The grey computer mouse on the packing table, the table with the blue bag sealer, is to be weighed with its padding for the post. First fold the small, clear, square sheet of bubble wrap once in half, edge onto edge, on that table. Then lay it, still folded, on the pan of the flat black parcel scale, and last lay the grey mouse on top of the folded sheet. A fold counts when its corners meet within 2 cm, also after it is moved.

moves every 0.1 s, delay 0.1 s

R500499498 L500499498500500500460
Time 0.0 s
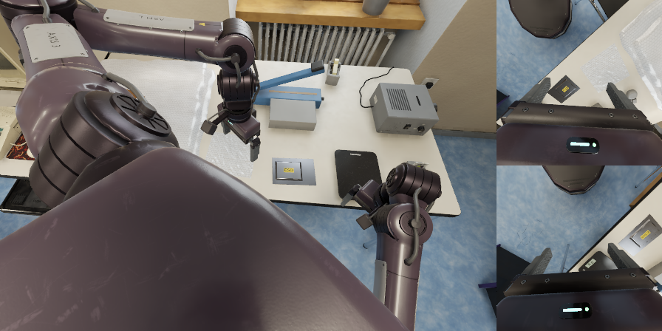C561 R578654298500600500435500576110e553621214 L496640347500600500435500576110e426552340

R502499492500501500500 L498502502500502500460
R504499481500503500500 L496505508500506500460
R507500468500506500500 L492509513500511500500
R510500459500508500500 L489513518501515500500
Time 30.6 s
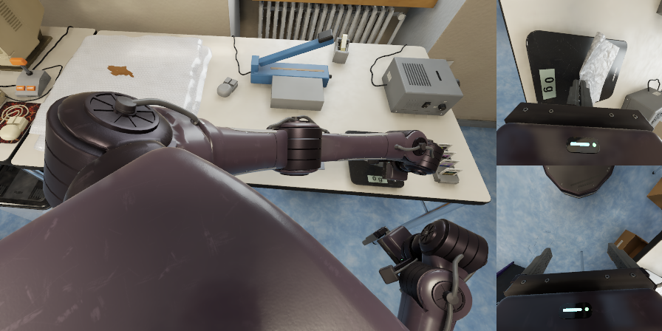C561 R585654272500600500449500586110e546624193 L608671353503588547507453588002e523591312

hold
Le505493500
Le509487500
Le512484498
Le512484496
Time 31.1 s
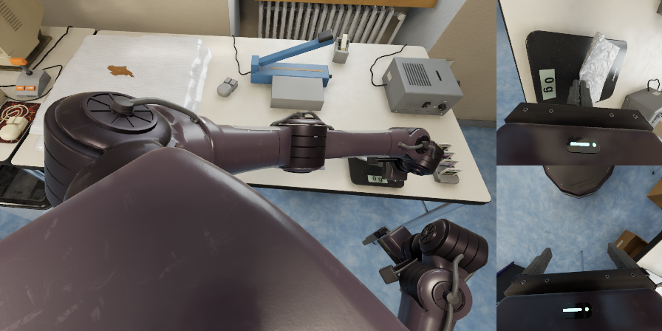C561 R585654272500600500449500586110e546624193 L608671353503588547507453588002e526587312

Le513484494
L498498499e514484491
Le514485488
Le514485485
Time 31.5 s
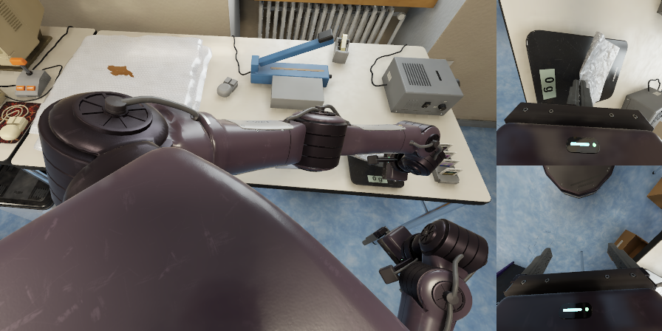C561 R584654272500600500449500586110e546624193 L608671353503588547507453588002e531581309

L497496499499500500500e511488488
L495489501
L491482503498500499500
L488474506497500500500
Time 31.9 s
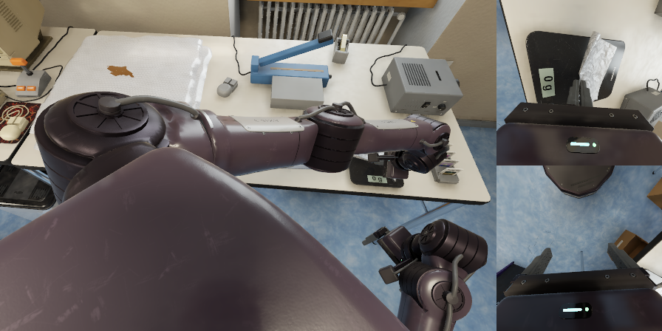C561 R584654272500600500449500586110e546624193 L607667354504589545507454589002e531578312

L485470507496499501500
L483468506496499500500
L481470505495500500500
L478472503492500501500
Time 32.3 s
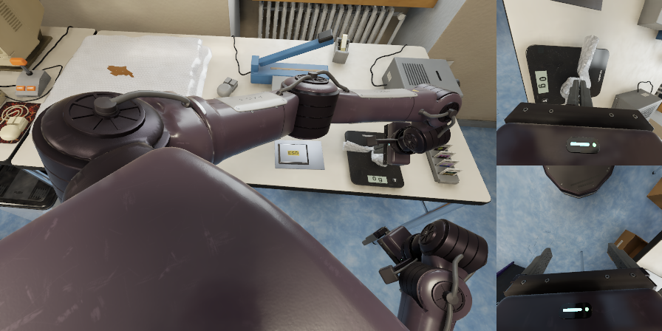C561 R584654272500600500449500586110e546624193 L601655356504591541506459591002e526576322

L476474502490500501500
L476477501489500500500e485485523
L475479500489500501500e486468525
L472478500490500502500e484462525
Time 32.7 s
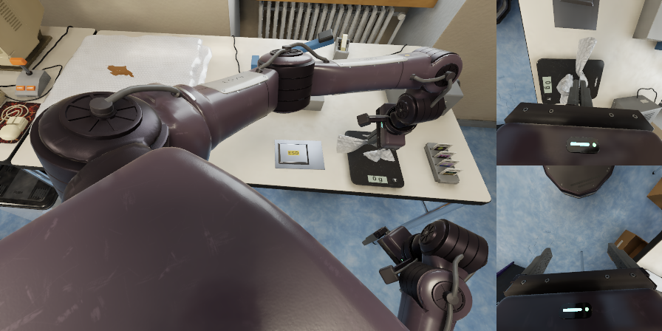C561 R585654271500600499449500586110e546624193 L590644357503597525507474596002e516568336

L471478499489500501500e482465523
L471479499488500501500e478468520
L472479499489500501500e480474516
L476481499491500501500e481480511
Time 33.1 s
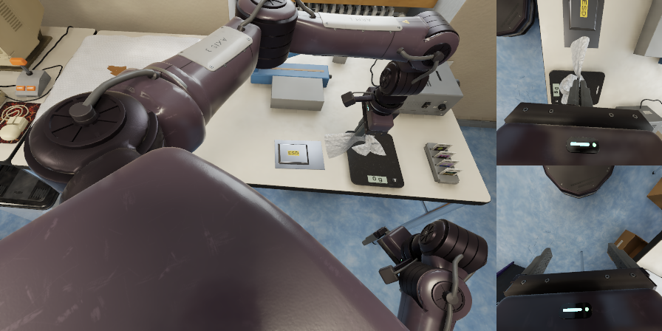C561 R585654271500600499449500586110e547624193 L578635357501600510507490599002e505554346

Re501499502 L481484498492500501500e486484508
L486488498494500501500e492487505
L490492499496500500500e493493504
L495494499
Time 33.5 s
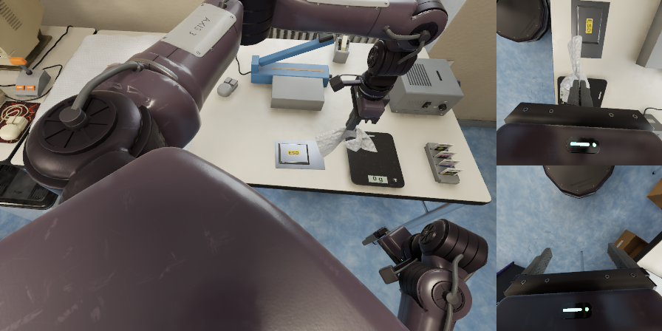C561 R585654271500600499449500586110e547624193 L571629356501600500507500600002e499548349

L498498499499500500500
hold
hold
hold
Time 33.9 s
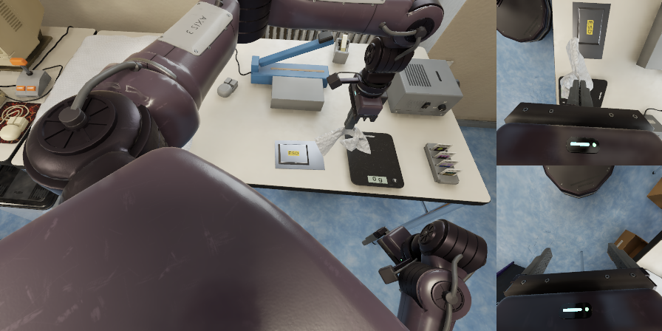C561 R585654271500600499449500586110e547624193 L571630357501600499507501600002e499548349

L499499498
L500499498
hold
L501500499
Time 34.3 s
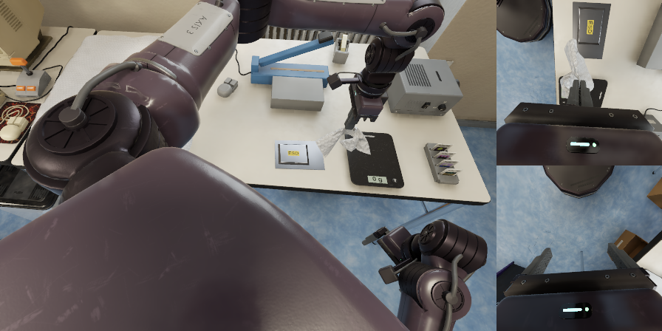C561 R585654271500600499449500586110e547624193 L571630356501600499507500600002e499548349

hold
hold
L499499498
L499499498500501500500
L499498497500503499500
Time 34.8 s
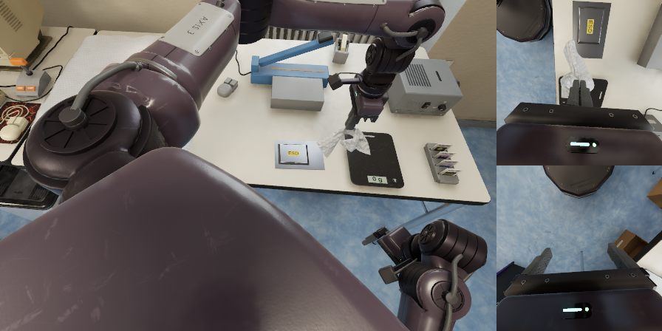C561 R585654271500600499449500586110e547624193 L571630356501600499507501600002e499548349

L500496495499506498500e498493501
L501494492497510496500e496486501
Re501502503 L502493489496514495500e494487502
L502493489497515495500e495490501
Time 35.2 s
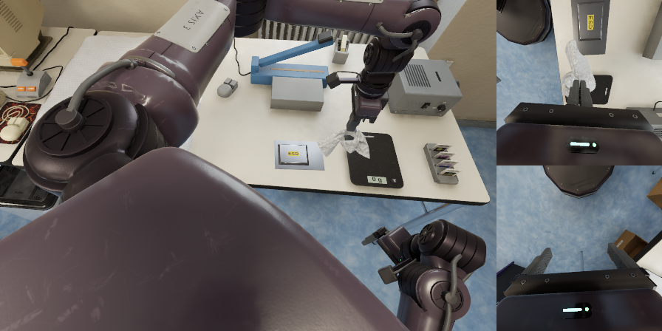C561 R585655271500600499449500586110e547624193 L572628353506600495522503597002e496544350

L502492488497515495500e494489501
L502492488496515494500e492491502
L501493488496516494500
L501493488496516494500
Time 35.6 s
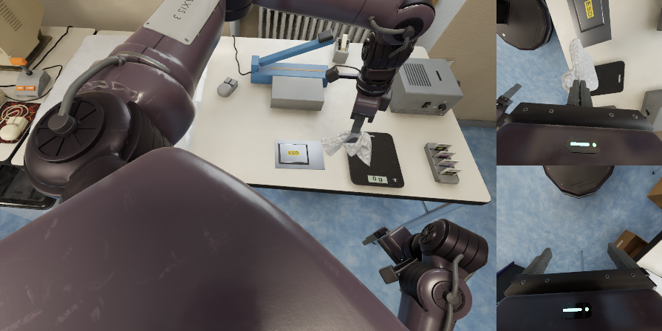C561 R585654271500600500449500586110e547624193 L573625349512599488545505589002e492540351

L502492488496515494500
L502492488496515495500
L501493488496515495500
L501493487496515494500
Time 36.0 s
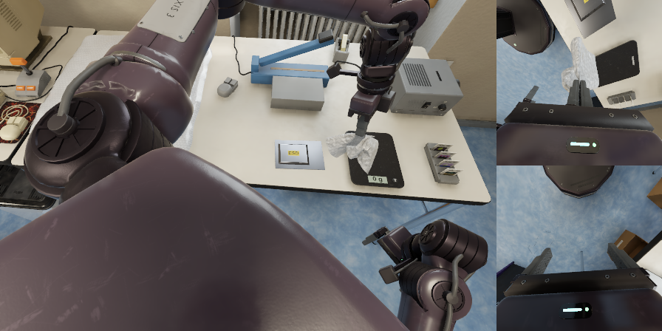C561 R585654271500600499449500586110e547624193 L574622344517596479565505575002e489540352

L501492487496516494500
L501492488496516495500
L502492488496515495500
L501493489497514495500
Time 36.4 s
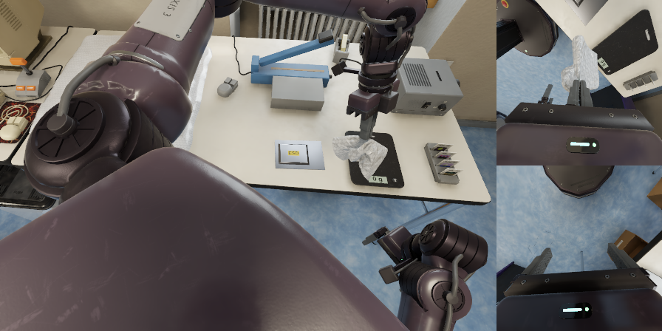C561 R585654271500600499449500586110e547624193 L575619339518593468582503557002e489539352

L501494490497512495500
L500495492498509496500
L500496494499506498500e503497499
L500497496499504499500e505496498
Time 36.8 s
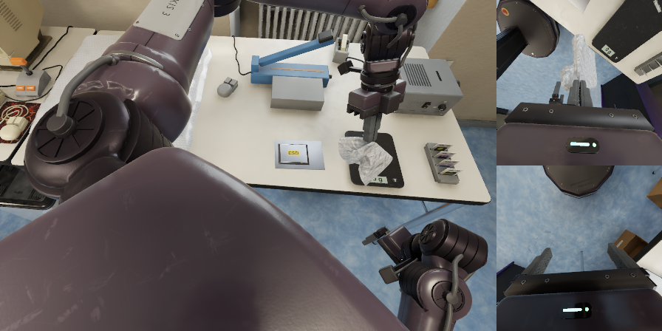C561 R585654271500600499449500586110e547624193 L575617336519591463590500544002e488538352

hold
hold
hold
hold
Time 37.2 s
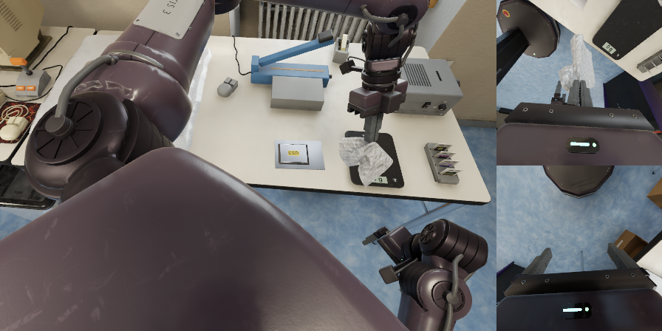C561 R585654271500600499449500586110e547624193 L575616336518591462590500543002e489538352

hold
hold
hold
R500499500502497498460
R499499501504493495460
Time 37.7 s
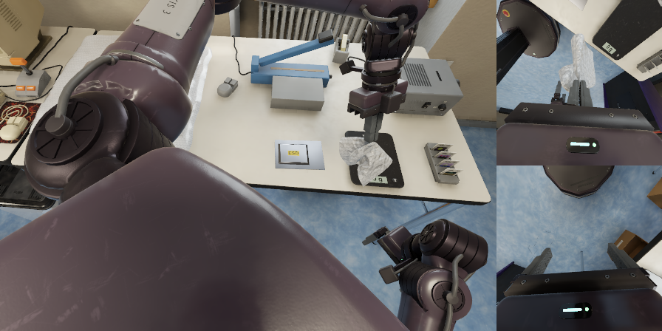C561 R585654272501600501447500585110e547624192 L575616335518591462590500543002e489538352

R499499502506490492460 L499499498
R499499503508488491500
R499498503509487491500
R499498504508487490460
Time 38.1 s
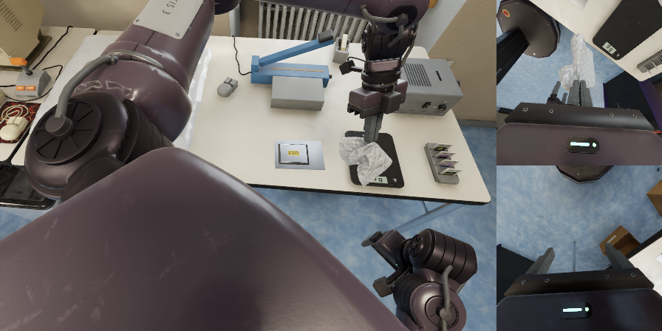C561 R584654273513598513433499574085e546623184 L575616335518591462590500543002e489538352

R499498504508487490460
R499498504508487490469
R498498504507487489500
R498497503507487489500
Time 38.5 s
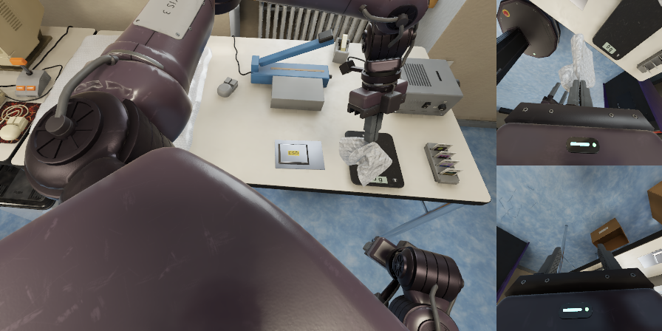C561 R584653276524593528419503559059e552620173 L575616335518591462590500543002e489538352

R499497504507487489500
R499497504506487488500
R498497504506487488500
R497497505506487489500
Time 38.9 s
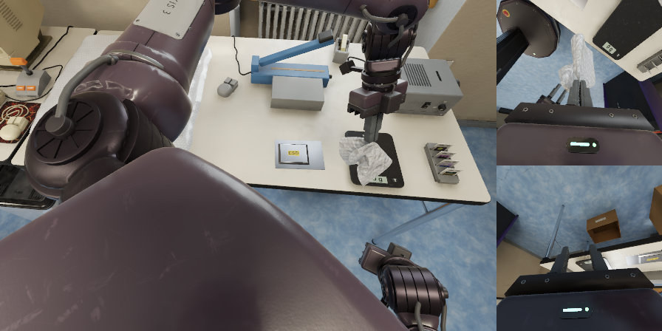C561 R583652278533584543411514542040e571612164 L575616336518591462590500543002e489538352

R496497505506488488500
R496497504506488488500e545472505
R497498502505488488500e528481506
R495498502505488487500
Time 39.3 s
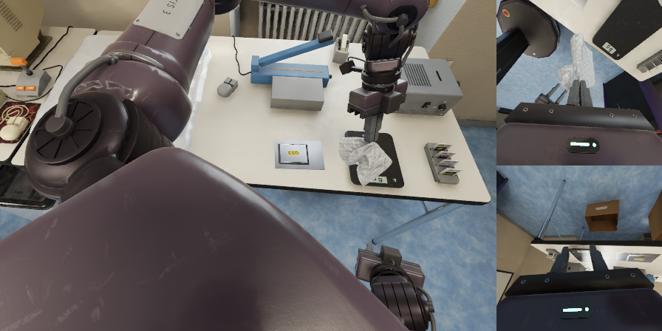C561 R582651280538573556408528527040e590600165 L575616335518591462590500543002e488538352

R496497502505488486500
R496496503505489487500
R496496504505489487500
R496496504506489486500
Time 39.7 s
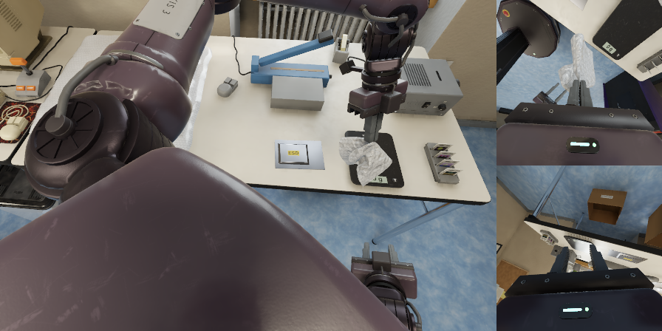C561 R581649282541560569412545514040e593598167 L575616335518591462590500543002e488538352

R496497503506489486500
R496497503505490486500
R496496503505491485500
R496496504506490485500
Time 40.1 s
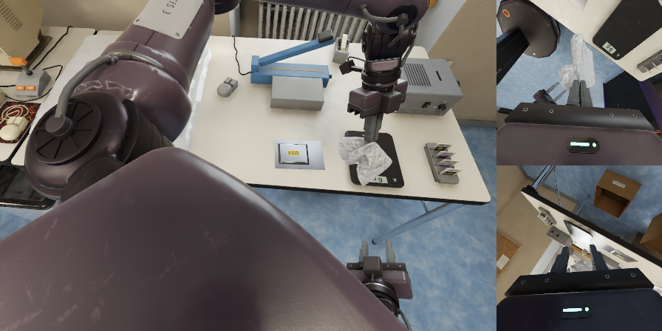C561 R580648283541544580422563505040e592599167 L575616336518591462590500543002e488538352

R496496504505490486500
R496495503505490486500
R495496503506491485500
R496496502507492485500
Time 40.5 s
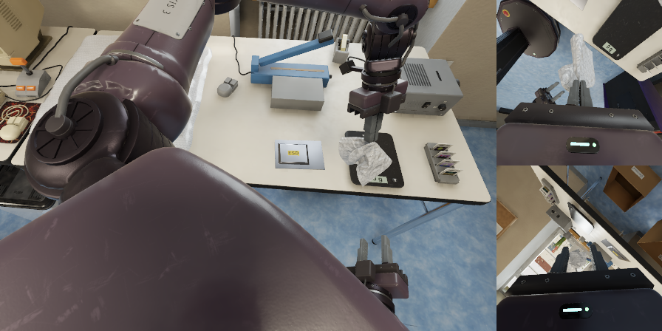C561 R578646285536528589438579500040e593599167 L575616336518591462590500543002e488538352

R495496502507492485500
R495496503507492485500
R495496503507492485500
R495496502506493485500
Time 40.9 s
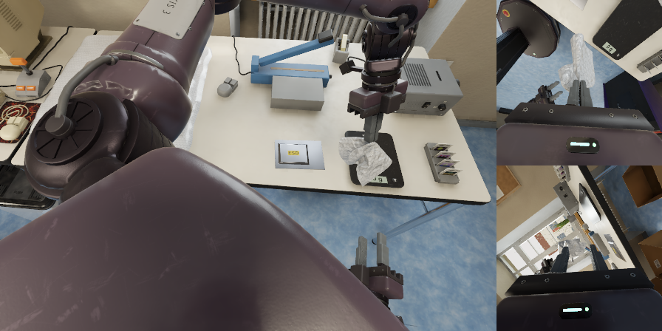C561 R577645286530512595455589503040e592599168 L575616336518591462590500543002e489538352

R495496502507494485500e502503509
R495495502508494485500
R495495503509494485500
R495496502509494485500
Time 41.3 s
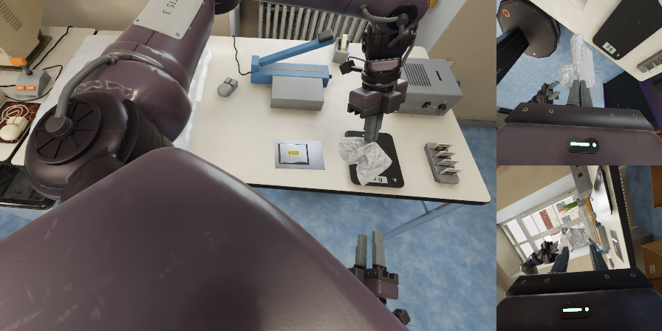C561 R575643288520492598479597512040e592601172 L575616335518591462590500543002e489538352

R494496502509495485500
R495495503508495485500
R496494510507496488500
R498493517505497492500
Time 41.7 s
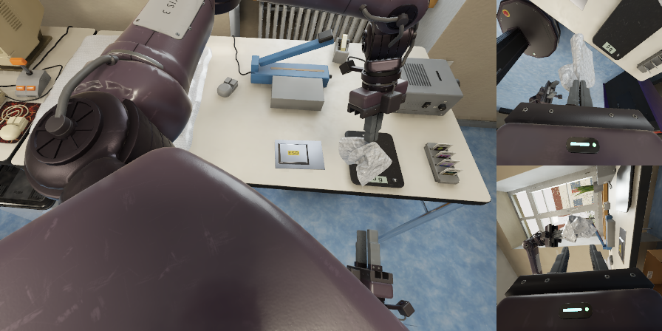C561 R573641289510478597497597522040e591604175 L575616335518591462590500543002e489538352

R499492522
R501493524
R501494519500500500500
R501495513
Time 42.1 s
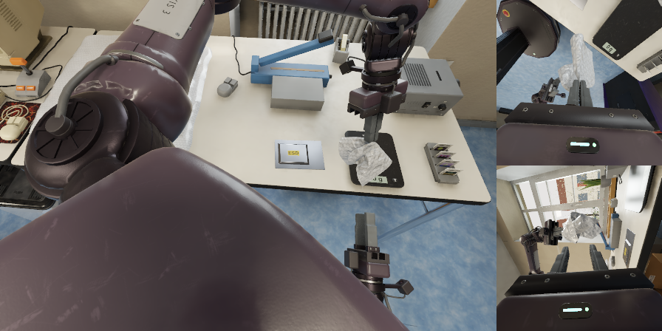C561 R573638300507474596502597526040e591606182 L575616335518591462590500543002e488538352

R500497506
R500499501
hold
hold
R499497506
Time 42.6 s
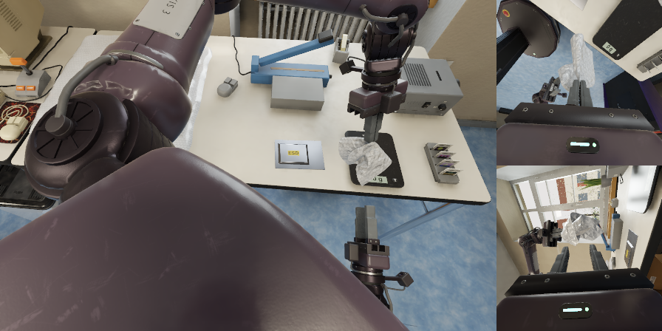C561 R573637302507474596502597526040e591606184 L575616335518591462590500543002e488538352

R500494513e503500512
R501491520
R500489525
R500489524
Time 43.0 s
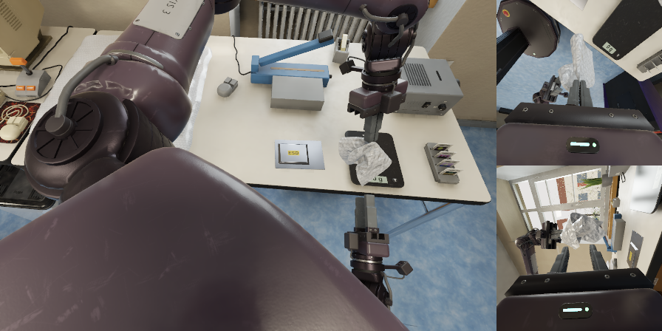C561 R573634311507474596502597526040e592606189 L575616335518591462590500543002e488538352

R500490519
R500493514
R500495509
R500497504
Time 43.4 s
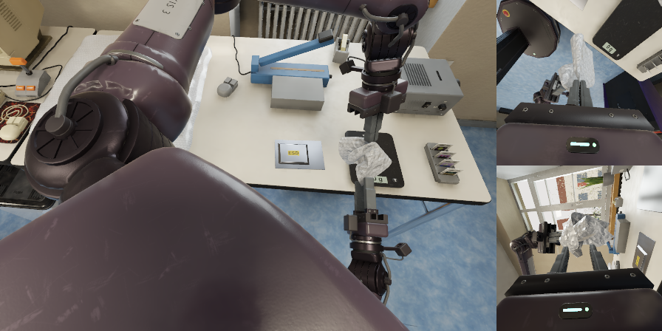C561 R573631318507474596502597526040e592606194 L575616335518591462590500543002e488538352

hold
hold
hold
R500499499500500500460
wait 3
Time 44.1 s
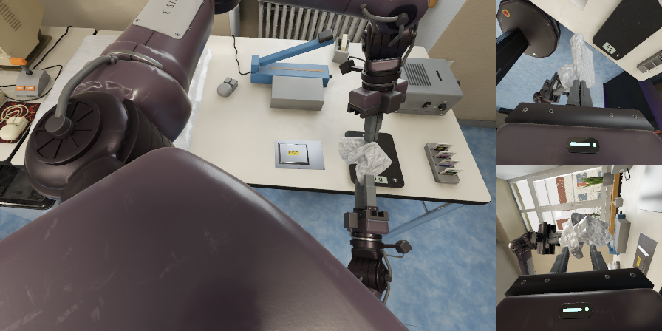C561 R573631318507475596502597525029e592606194 L575616335518591462590500543002e488538352

hold
hold
hold
hold
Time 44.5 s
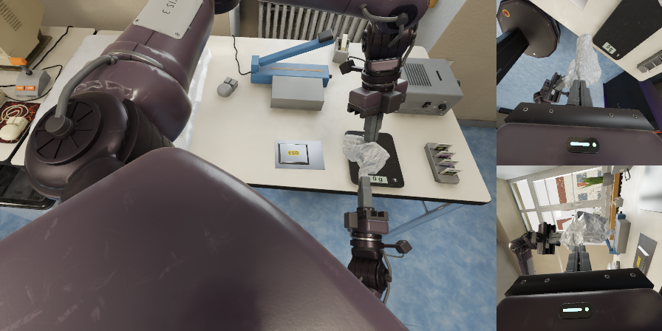C561 R573631318507475596502597525002e592606194 L575616335518591462590500543002e488538352

hold
hold
hold
hold
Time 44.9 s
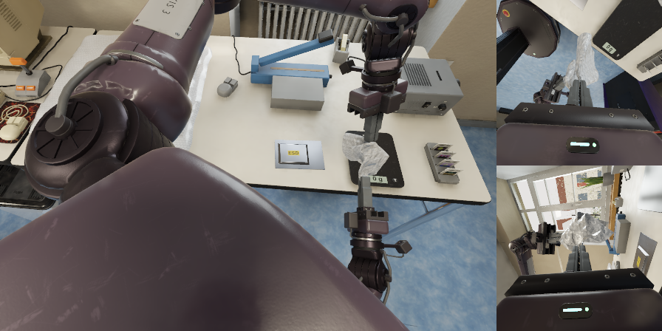C561 R573631318507475596502597525002e592606194 L575616335518591462590500543002e488538352

hold
hold
hold
hold
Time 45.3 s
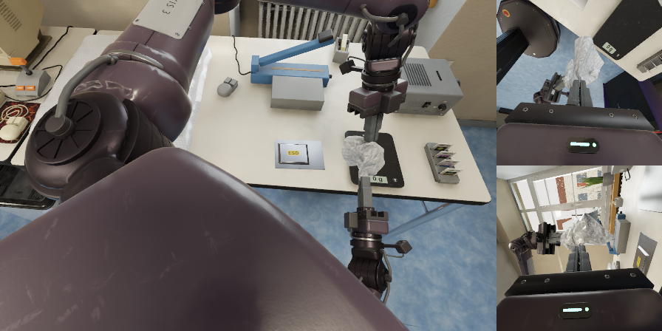C561 R573631318507475596502597525002e592606194 L575616335518591462590500543002e488538352

hold
hold
hold
hold
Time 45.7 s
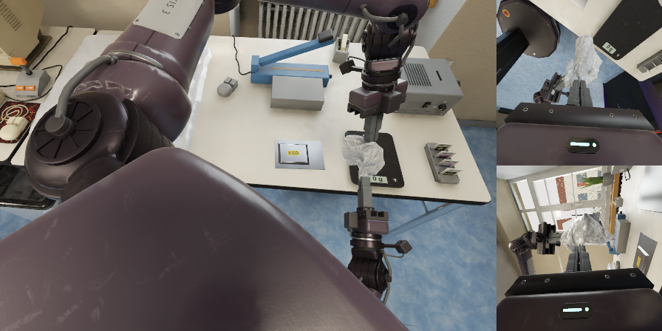C561 R573631318507475596502597525002e592606194 L575616335518591462590500543002e488538352

hold
hold
hold
hold
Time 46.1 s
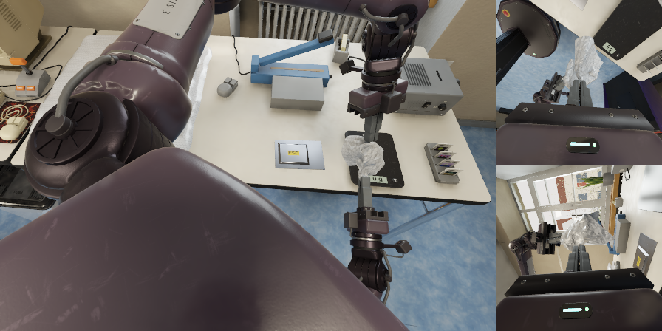C561 R573631318507475596502597525002e592606194 L575616335518591462590500543002e488538352

hold
hold
hold
hold
